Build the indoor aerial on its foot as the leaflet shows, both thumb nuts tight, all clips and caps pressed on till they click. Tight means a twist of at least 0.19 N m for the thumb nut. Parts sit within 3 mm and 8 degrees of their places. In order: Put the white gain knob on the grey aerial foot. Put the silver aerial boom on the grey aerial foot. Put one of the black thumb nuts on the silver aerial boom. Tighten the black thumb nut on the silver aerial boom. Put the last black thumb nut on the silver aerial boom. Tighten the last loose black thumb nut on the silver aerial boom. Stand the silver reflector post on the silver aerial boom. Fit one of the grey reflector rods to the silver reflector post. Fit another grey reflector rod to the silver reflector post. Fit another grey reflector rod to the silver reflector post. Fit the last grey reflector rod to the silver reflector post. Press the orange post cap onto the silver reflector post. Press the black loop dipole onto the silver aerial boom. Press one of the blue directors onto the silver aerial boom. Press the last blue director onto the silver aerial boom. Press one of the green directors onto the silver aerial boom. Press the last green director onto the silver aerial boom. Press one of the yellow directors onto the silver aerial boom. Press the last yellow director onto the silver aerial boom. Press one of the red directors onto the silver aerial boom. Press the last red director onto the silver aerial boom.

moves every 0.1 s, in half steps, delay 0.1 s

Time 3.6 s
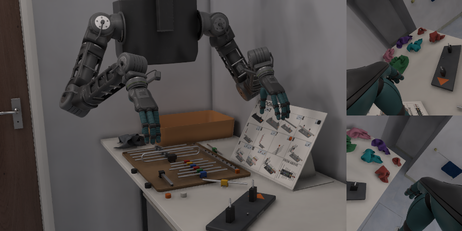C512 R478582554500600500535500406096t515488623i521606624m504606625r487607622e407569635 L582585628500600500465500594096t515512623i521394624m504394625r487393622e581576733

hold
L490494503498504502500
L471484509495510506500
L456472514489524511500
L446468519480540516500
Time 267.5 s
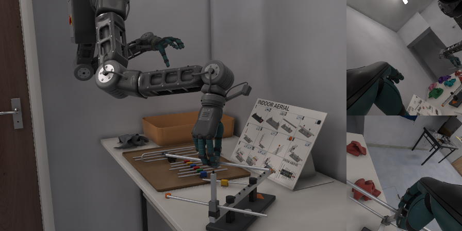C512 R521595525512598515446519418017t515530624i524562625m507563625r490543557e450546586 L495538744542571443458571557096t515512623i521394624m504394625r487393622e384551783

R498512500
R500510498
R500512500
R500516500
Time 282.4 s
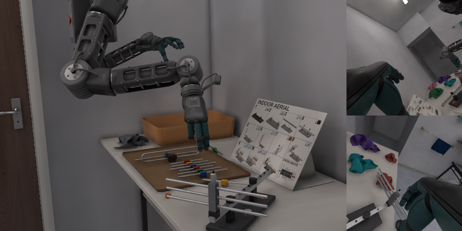C512 R514589557506599509520507402029t515525624i524568625m507569626r490540566e417543589 L495537744542571443458571557096t515512623i521394624m504394625r487393622e384551783

R479508633494422495500e407456509
R479510635496422496500e419448502
R477514636496422496500e432444496
R477516636497422494500e447444487
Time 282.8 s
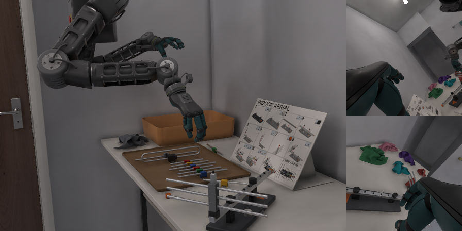C512 R510590581505600507564502423029t515525624i524568625m507569626r490540566e400533590 L495537744542571443458571557096t515512623i521394624m504394625r487393622e384551783

R477520638497422494500e466446477
R477520638496422496500e485452468
R477522638496422498500e506462460
R477526638496422498500e527476452
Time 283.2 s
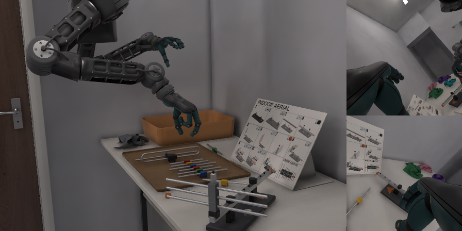C512 R505594610504600505595498469029t515525624i524568625m507569626r490540566e396523584 L495537744542571443458571557096t515512623i521394624m504394625r487393622e384551783

R475528638498422496500e547486448
R475530638498422496500e567500446
R477530638498422498500e591514448
R477532638496422500500
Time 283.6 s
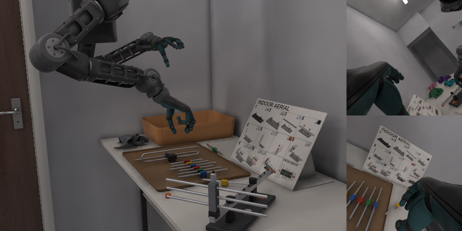C512 R500600639504600504597495524029t515525624i524568625m507569626r490540566e409524574 L495538744542571443458571557096t515512623i521394624m504394625r487393622e384551783

R477536636496422500500
R477538632498422498500
R478540627498422500500
R478542623496424500500
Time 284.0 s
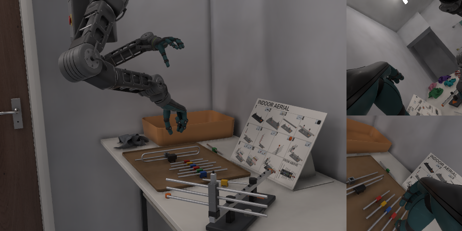C512 R495607667503600503569496572029t515525624i524568625m507569626r490540566e434533572 L495538744542571443458571557096t515512623i521394624m504394625r487393622e384551783

R481544621496426500500
R480548623498426500500
R483552621498424502500
R483556621498422502500
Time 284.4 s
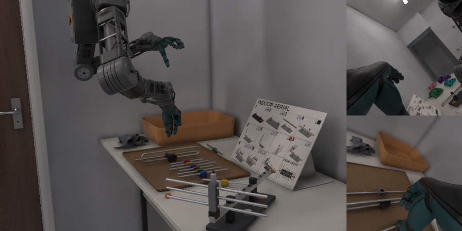C512 R491616693502600501522498597029t515525624i524568625m507569626r490540566e459545585 L495538744542571443458571557096t515512623i521394624m504394625r487393622e384551783

R485564615498422500500e606536616
R486570607498424500500e592528629
R490572583498442502500e565520617
R497568556498464502500
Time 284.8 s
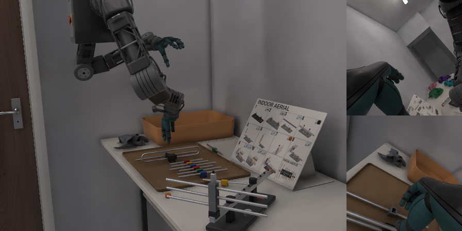C512 R488630715502600501471500596029t515525624i524568625m507569626r490540566e478551610 L495537745542571444458571557096t515512623i521394624m504394625r487393622e384551783

R498548526500484500500
hold
R502504500500500500500
hold
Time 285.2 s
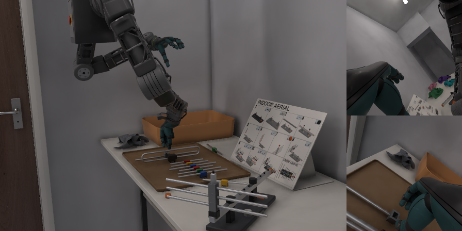C512 R487636719501600500465500594029t515525624i524568625m507569626r490540566e479552617 L495538744542571443458571557096t515512623i521394624m504394625r487393622e384551783

hold
R494512501t500501500i500499500m500499499
R490528503500498500500t500504499m499497499r500500499
R490540503t501500500i500501500m500499500r501500500
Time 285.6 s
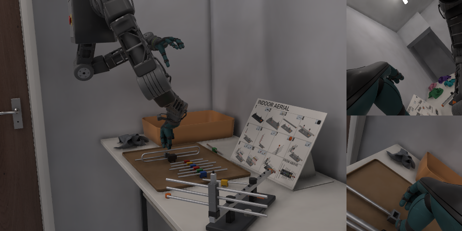C512 R486639719501600500464500593027t515526624i524568625m506568625r490540566e478553618 L495538744542571443458571557096t515512623i521394624m504394625r487393622e384551783

R496542502t501505499i499499500m500497499r500500499
R500528500t501510498i499496499m500495498r500500497
R500512500t501513497i499494499m500494498
Rt499495501i501501500m500503501r500500502
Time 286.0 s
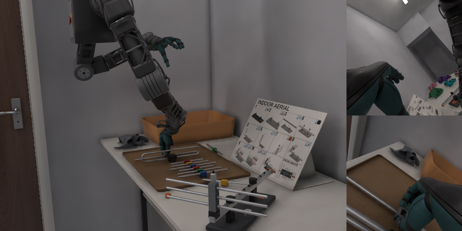C512 R486644720501600500464500593019t516532623i523566624m506565624r490540563e477554621 L495538744542571443458571557096t515512623i521394624m504394625r487393622e384551783

Rt499493502i501502501m500504502r500500503
Rt499498501m500501501
Rt500510498i499496500m500495499r500500498
Rt501519495i499491498m499490497r500500497
